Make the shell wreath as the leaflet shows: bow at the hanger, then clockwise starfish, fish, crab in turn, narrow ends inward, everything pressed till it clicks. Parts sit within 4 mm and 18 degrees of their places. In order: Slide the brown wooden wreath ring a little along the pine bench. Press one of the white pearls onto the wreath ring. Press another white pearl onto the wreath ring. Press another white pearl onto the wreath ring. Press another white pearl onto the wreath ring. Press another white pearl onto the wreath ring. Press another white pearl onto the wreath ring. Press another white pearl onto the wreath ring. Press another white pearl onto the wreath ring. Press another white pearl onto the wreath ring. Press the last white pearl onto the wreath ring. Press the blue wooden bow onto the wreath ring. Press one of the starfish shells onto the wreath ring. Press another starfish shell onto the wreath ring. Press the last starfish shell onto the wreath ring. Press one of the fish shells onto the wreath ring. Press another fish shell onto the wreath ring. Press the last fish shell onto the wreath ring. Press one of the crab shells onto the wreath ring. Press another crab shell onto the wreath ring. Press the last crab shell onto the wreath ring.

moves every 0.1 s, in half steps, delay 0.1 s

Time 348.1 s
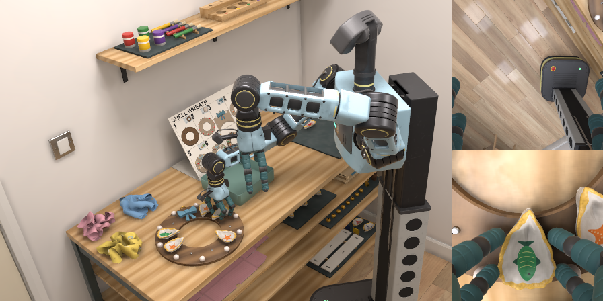C532 R467801626501600498435502576037t519473630i519526630m481533631r481465631e532742668 L501681515496600500493500600112t519566631i519434631m481434631r481566631e576645509

R510432513500510500500t500493501m500501501r500497500
R516424528500522500500t500498501m500498500r500503500
R526436554500534500500i500501500
R536454576500542500500
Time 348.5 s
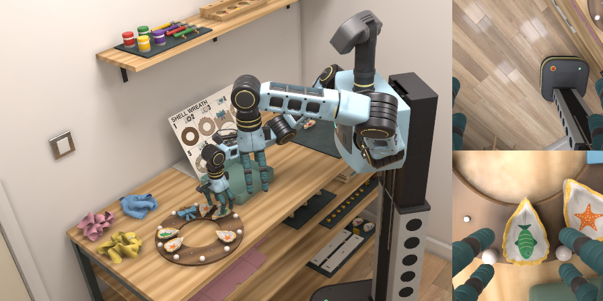C532 R468790628500600497441502580055t519464631i519535631m481536631r481462631e533742673 L501681515496600500493500600112t519566631i519434631m481434631r481566631e576645509

R545474591501544498500
R549486596501546498500
R551494596500546497500
R551498596500548497500
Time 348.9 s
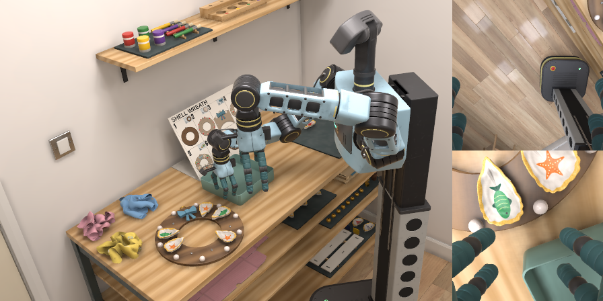C532 R474785643499600497463502593055t519465631i519535631m481535631r481464631e541748684 L501681515496600500493500600112t519566631i519434631m481434631r481566631e576645509

R554500595501546498500e556518561
R556502596501546498500e557510569
R557500595501544498500e555496581
R555498594501544498500e554482590
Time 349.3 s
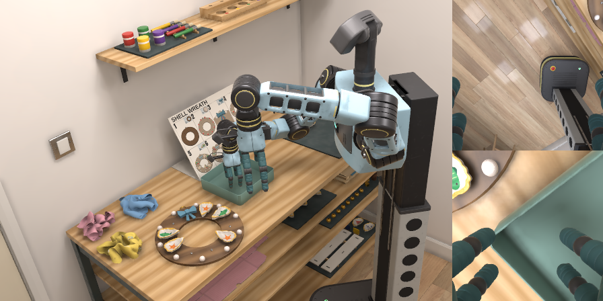C532 R482785659498600497489503599054t519465631i519535631m481535631r481464631e551750696 L501681515496600500493500600112t519566631i519434631m481434631r481566631e576645509

R557498592501544498500e554470595
R558500593501544498500e559460599
R562502592500542497500e564454593
R564500590498540499500e570458579
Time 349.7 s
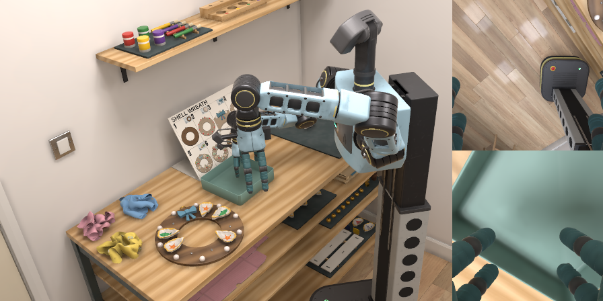C532 R491785675497600498515502599054t519465631i519535631m481535631r481464631e561744712 L501681515496600500493500600112t519566631i519434631m481434631r481566631e576645509

R563498587498540499500e573464562
R563496584501538498500
R564496583501538498500
R567496583501536498500
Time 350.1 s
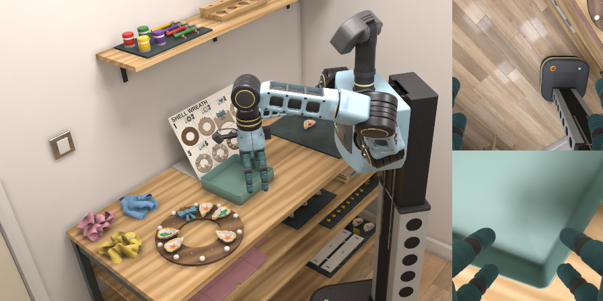C532 R501784690497600498537503593054t519465631i519535631m481535631r481464631e575739722 L501681515496600500493500600112t519566631i519434631m481434631r481566631e576645509

R570498582501536498500
R571498581501534498500
R574500578501532498500
R574500578501532498500
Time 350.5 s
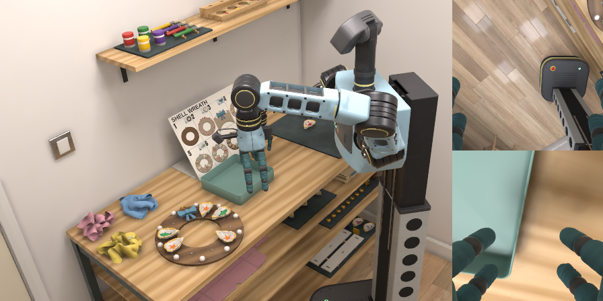C532 R510784702497600498554503584054t519465631i519535631m481535631r481464631e586736725 L501681515496600500493500600112t519566631i519434631m481434631r481566631e575645509

R575500579501530498500
R576500577501528498500
R579500577503528497500
R580502575503526497500
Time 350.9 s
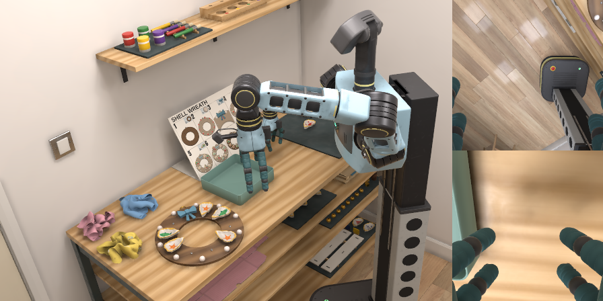C532 R524784717496600498569504572055t519465631i519535631m481535631r481464631e604737720 L501681515496600500493500600112t519566631i519434631m481434631r481566631e575645509

R585502574503526497500
R587502570503524500500
R588500569503522500500
R586500565501520498500
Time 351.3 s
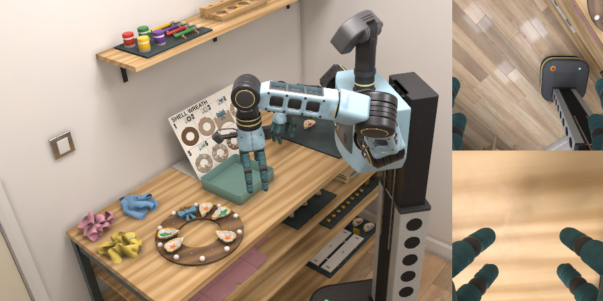C532 R537784730496600499579503561054t519465631i519535631m481535631r481464631e616736714 L501681515496600500493500600112t519566631i519434631m481434631r481566631e575645509

R586500565501520498500
R588500563501518498500
R591500563501516498500
R593498560501516498500
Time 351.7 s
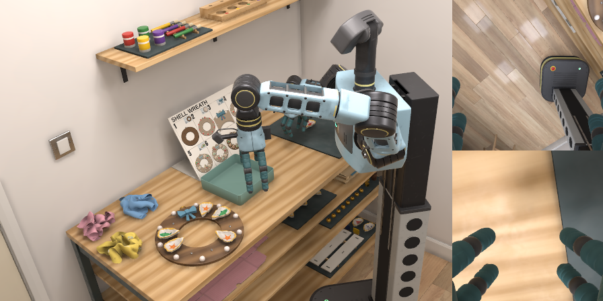C532 R551784742496600500585503552054t519465631i519535631m481535631r481464631e624735708 L501681515496600500493500600112t519566631i519434631m481434631r481566631e575645509

R592498559501514498500
R590496557501514498500e525496472
R590498557501512498500e515506471
R594500555501510498500
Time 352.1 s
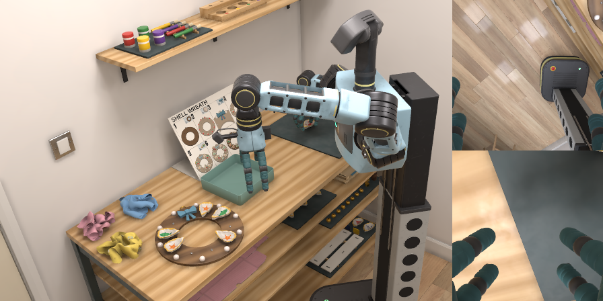C532 R566783752496600500589503545054t519465631i519535631m481535631r481464631e628734703 L501681515496600500493500600112t519566631i519434631m481434631r481566631e575645509

R594504553501508498500
R592504549501508498500e514498483
R569504533e507502488
R539502516
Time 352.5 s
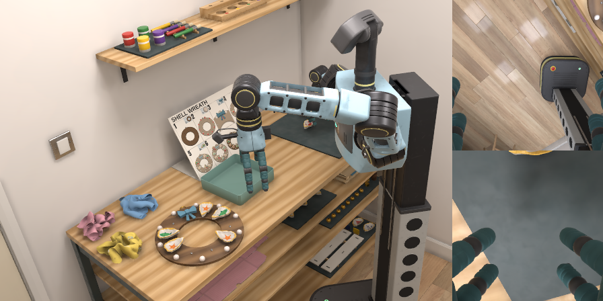C532 R580784760497600500591503540054t519465631i519535631m481535631r481464631e630734701 L501681515496600500493500600112t519566631i519434631m481434631r481566631e575645509

hold
hold
R500500500500500500500
hold
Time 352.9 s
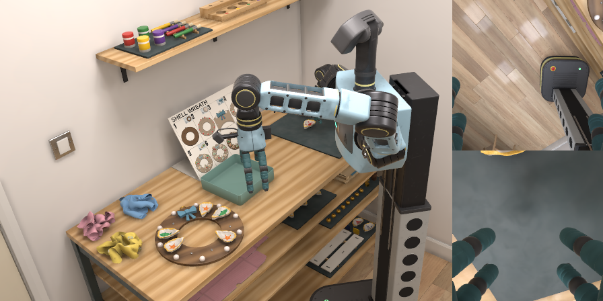C532 R585784762497600501592502539055t519465631i519535631m481535631r481464631e631734700 L501681515496600500493500600112t519566631i519434631m481434631r481566631e575645509

hold
R531498515500502500500
R562498532500504500500
R587500545e501498498
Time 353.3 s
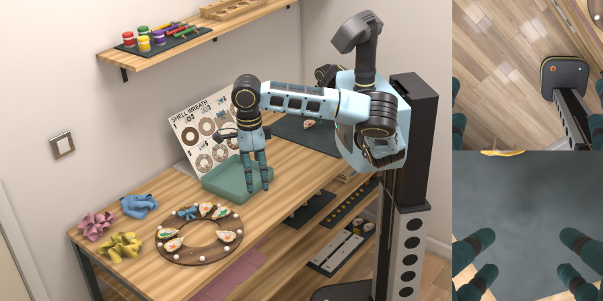C532 R585784763497600501592503539055t519465631i519535631m481535631r481464631e631734700 L501681515496600500493500600112t519566631i519434631m481434631r481566631e575645509

R596502547500504500500e498502499
R598502544500504500500
R601500541501504498500
R599498539e499494507
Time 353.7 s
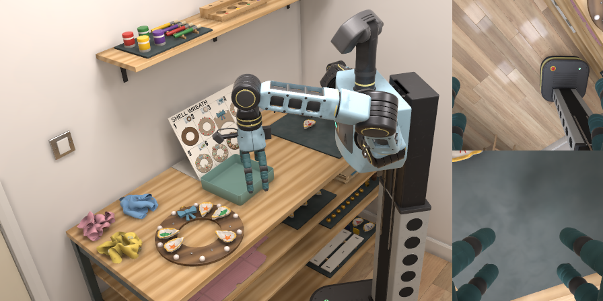C532 R601784771496600500593504537054t519465631i519535631m481535631r481464631e631734700 L501681515496600500493500600112t519566631i519434631m481434631r481566631e575645509

R601498538e496496512
R599502536503502500500
R600504535e495490519
R600510532e491490524
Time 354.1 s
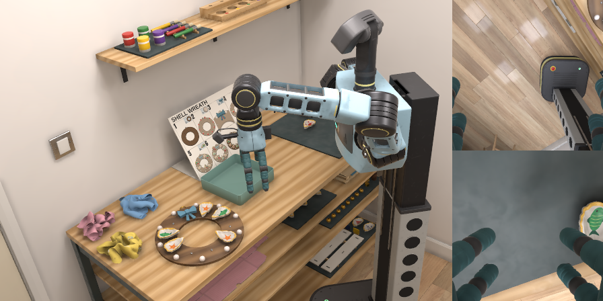C532 R620784778496600500593504535054t519465631i519535631m481535631r481464631e631731703 L501681515496600500493500600112t519566631i519434631m481434631r481566631e575645509

R595518528e487488528
R579530523
R560536518
R535528510
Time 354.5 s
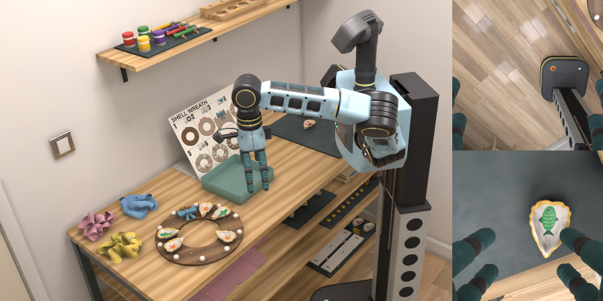C532 R633787783495600500594504535054t519465631i519535631m481535631r481464631e629730707 L502681515496600500493500600112t519566631i519434631m481434631r481566631e575645509

R517516504
hold
hold
hold
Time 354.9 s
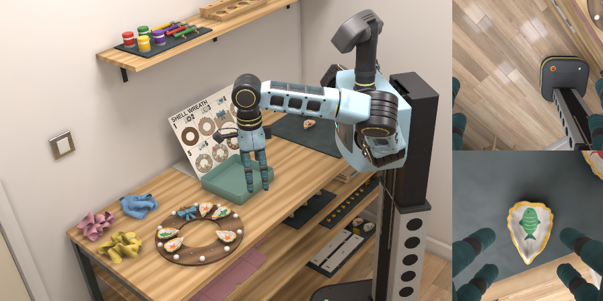C532 R638791784496600501594503535054t519465631i519535631m481535631r481464631e628729709 L502681515496600500493500600112t519566631i519434631m481434631r481566631e575645509

R502524501498500499500t500496500i500504500m500504500r500497500
R502548504
R502560504m500503500
R500554503
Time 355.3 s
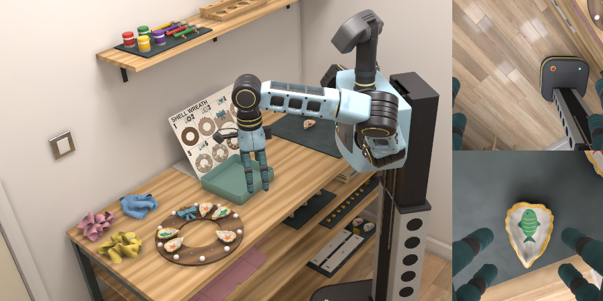C532 R638796785496600500594503535060t519462631i519538631m481538631r481462631e625730711 L502681515496600500493500600112t519566631i519434631m481434631r481566631e575645509

R502538501
R502522501
hold
hold
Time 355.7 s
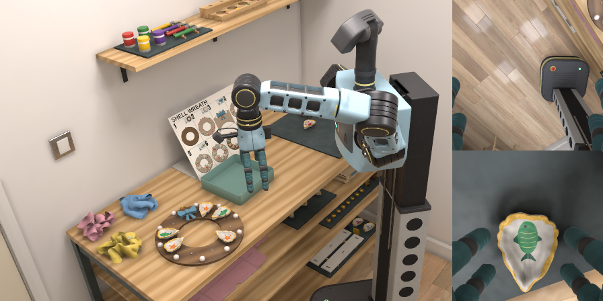C532 R638802785497600500594503535062t519461631i519539631m481538631r481462631e623730713 L501681515496600500493500600112t519566631i519434631m481434631r481566631e575645509

hold
R500502500t500506500i500494500m500494500r500506500
R500504500t500512500i500488500m500488500r500512500
Rt500512500i500488500m500488500r500512500
R501502498t500512500i500488500m500488500r500512500
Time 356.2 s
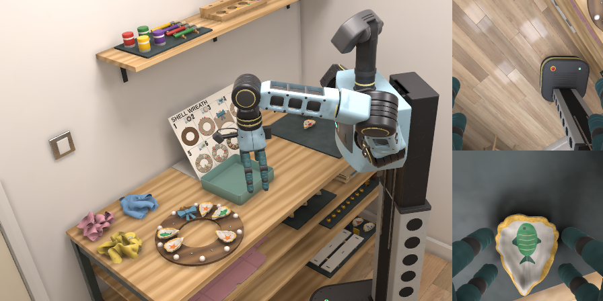C532 R638803785497600500594503535049t519468631i519533631m481532631r481468631e623730713 L502681515496600500493500600112t519566631i519434631m481434631r481566631e575645509

Rt500500499i500501500m500488500r500512500
Rt500503499i500494499m500497499r500503499
Rt500507498i500488497m500494498r500505498
Ri500488498m500496498r500504498
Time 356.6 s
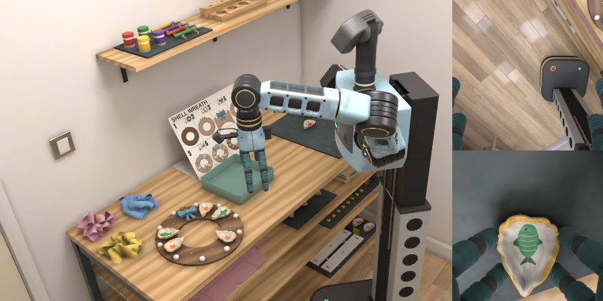C532 R638803785497600501594503535048t519469631i519533632m481525632r481475632e623730713 L501681515496600500493500600112t519566631i519434631m481434631r481566631e575645509

Ri500489498m500495498r500506498
hold
R500488500
R500468500
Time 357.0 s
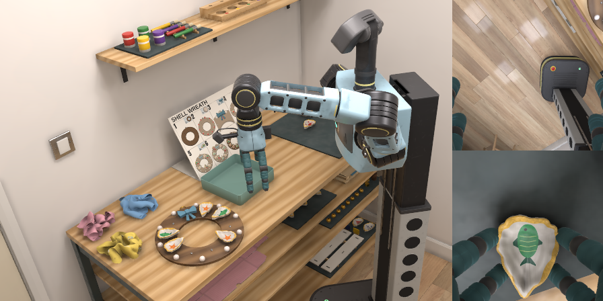C532 R639803785497600500594503535046t519470631i519532631m481525630r481475631e623730713 L501681515496600500493500600112t519566631i519434631m481434631r481566631e575645509

R494442498498494499500
R481422495500484500500
R458414489500472500500e524508470
R427418479500462500500e516518467
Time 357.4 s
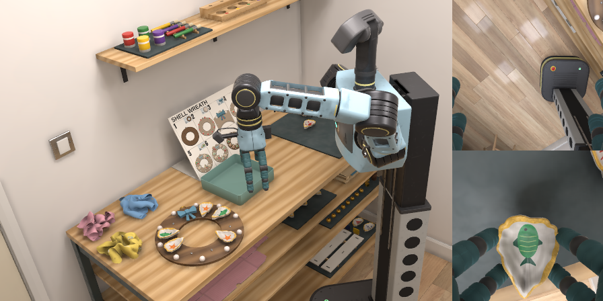C532 R637793785497600500592502540046t519470631i519532631m481525630r481475631e626730711 L502681515496600500493500600112t519566631i519434631m481434631r481566631e575645509

R400434471500456500500
R381454466497454500500
R373474459497454500500
R372488455497454500500
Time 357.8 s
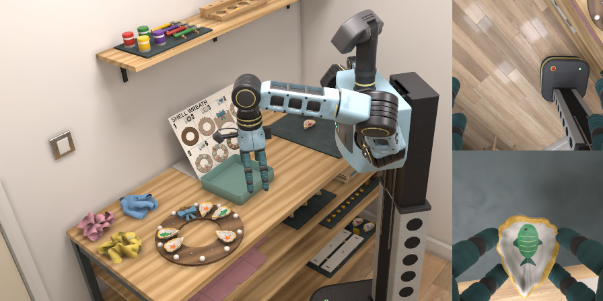C532 R620783780498600500579501561046t519470631i519532631m481525630r481475631e628733704 L502681515496600500493500600112t519566631i519434631m481434631r481566631e575645509

R373496451499454502500
R372498448497452503500e496514489
R372500445497452503500e495510496
R370500444497452503500e490508502
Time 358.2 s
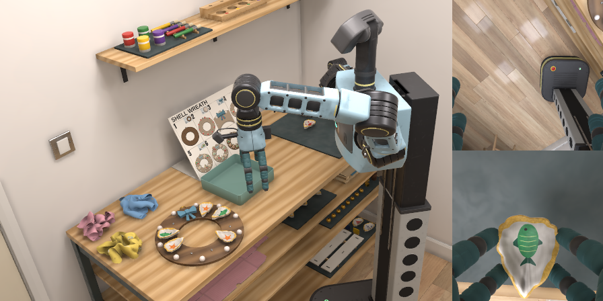C532 R599782771499600499560501580046t519470631i519532631m481525630r481475631e627737701 L501681515496600500493500600112t519566631i519434631m481434631r481566631e575645509

R372502442497454503500
R373502438499454502500
R376502433499454502500
R378500432499454502500
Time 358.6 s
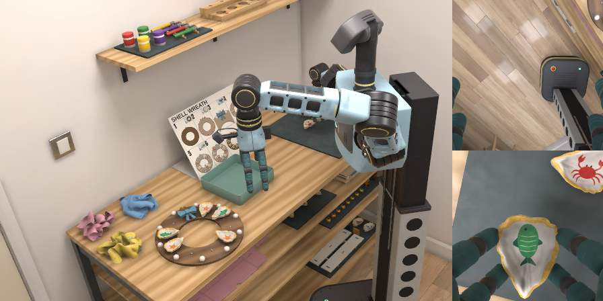C532 R575782759499600499533501595046t519470631i519532631m481525630r481475631e624739702 L501681515496600500493500600112t519566631i519434631m481434631r481566631e575645509

R382500430497452503500
R386500428497452503500
R388498422499452502500
R389496418499454502500e464500535
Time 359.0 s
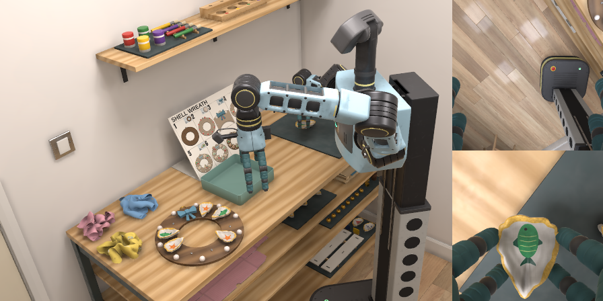C532 R556783746500600498505502600046t519470631i519532631m481525630r481475631e619741706 L501681515496600500493500600112t519566631i519434631m481434631r481566631e575645509

R390494414499454502500e461492545
R392498410499454502500e459478557
R396500409499452502500e450472562
R400500404499452502500e438478558
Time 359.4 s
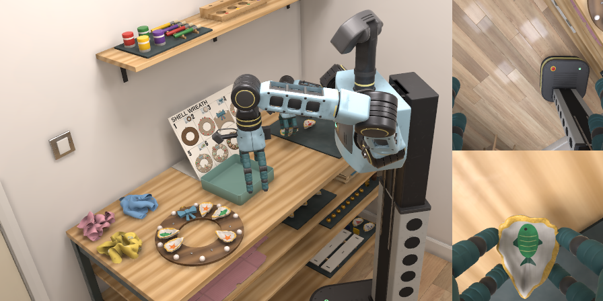C532 R538782731501600498479502598046t519470631i519532631m481525630r481475631e611739714 L501681515496600500493500600112t519566631i519434631m481434631r481566631e575645509

R404500399497454503500e427488549
R406500393496454502500
R410500391496454502500
R416500391499452502500
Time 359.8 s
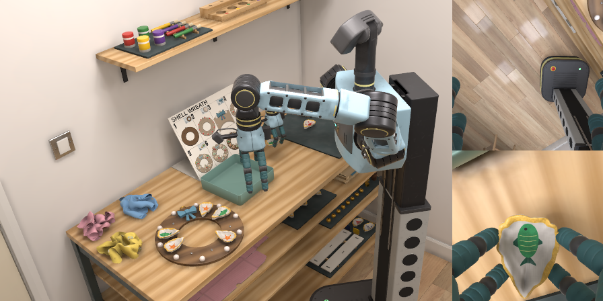C532 R523783713501600498453503588046t519470631i519532631m481525630r481475630e598737722 L501681515496600500493500600112t519566631i519434631m481434631r481566631e575645509

R423498392497452503500
R427496390497454503500
R430494389497454503500
R431494388499454502500
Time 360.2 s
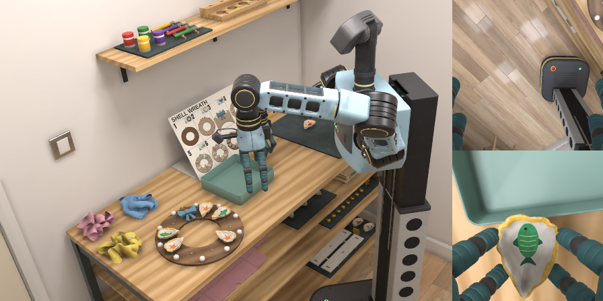C532 R511783695502600498431503572046t519470631i519532631m481525630r481475630e580736725 L501681515496600500493500600112t519566631i519434631m481434631r481566631e575645509

R433494386499454502500
R433496382497452500500e395526449
R436496379496452502500e397520443
R440498374497452503500e402518434
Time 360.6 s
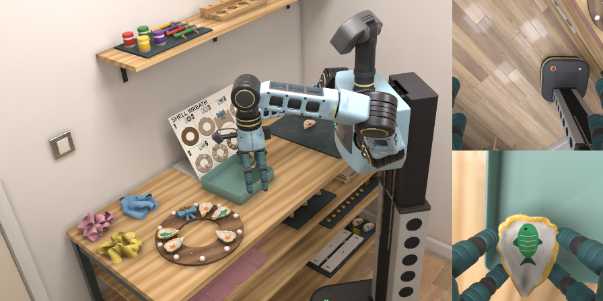C532 R500782676503600498414504551046t519470631i519532631m481525630r481475630e562740717 L501681515496600500493500600112t519566631i519434631m481434631r481566631e576645509

R445498374497454503500
R449498372499454502500
R454498370499454502500
R458496368499452502500
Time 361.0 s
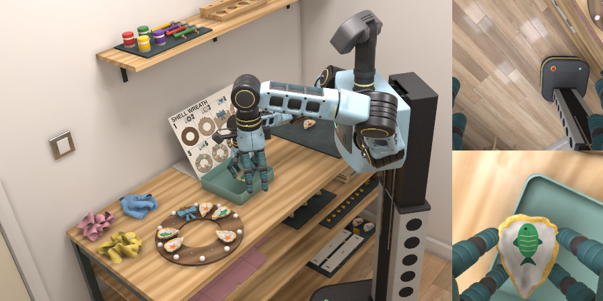C532 R492782654504600499403504526046t519470631i519532631m481525630r481475630e547743703 L501681515496600500493500600112t519566631i519434631m481434631r481566631e576645509

R460498368499452502500
R462500366499454502500m500496500r500504500
R463500367499454502500
R466498367497454503500
